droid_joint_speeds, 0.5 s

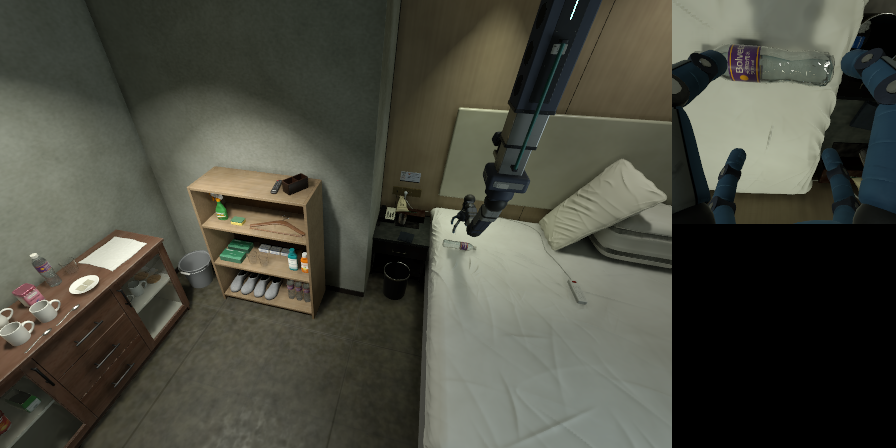R joints -5 21 89 1 -109 -45, 423 36 183, 3 1 -100, 66 75 3, 125, tips 0 -70 147, 71 0 147, 0 71 147, -71 0 147. Torso joints 407. Base. Camera -1510 470 1529, 78 20 -60, 25 -97 0

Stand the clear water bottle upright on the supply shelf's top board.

[0.13, -0.06, -0.01, 0.01, 0.01, -0.02, 0.17, 0.000, 0.000, 0.000, 0.000, 0.000, 0.000, 0.000, 0.000, 0.000, 0.000, 0.000, 0.000, 0.000, 0.000, 0.000, 0.000]
